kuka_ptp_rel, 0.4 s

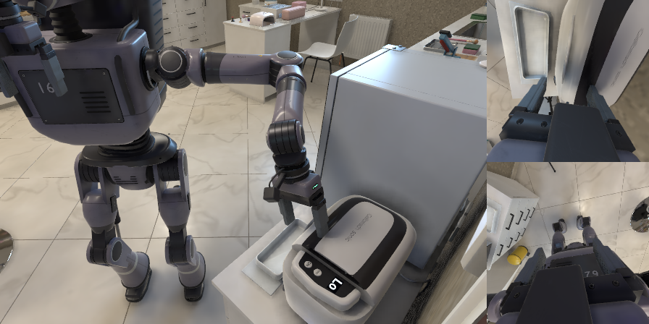R joints 114 2 -64 93 -62 113 -77, 279 14 463, 0 0 -100, 0 -100 0, 94. L joints 40 89 -46 99 -108 74 -32, 406 568 188, 22 24 -95, 67 67 33, 80. Torso joints 381. Camera 838 449 690, -80 -2 -60, -1 100 -3

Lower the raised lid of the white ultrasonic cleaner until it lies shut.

L: PTP_REL {A1 2.88, A2 5.09, A3 3.55, A4 7.63, A5 4.44, A6 6.33, A7 2.47}
L: GRIP(79.5)
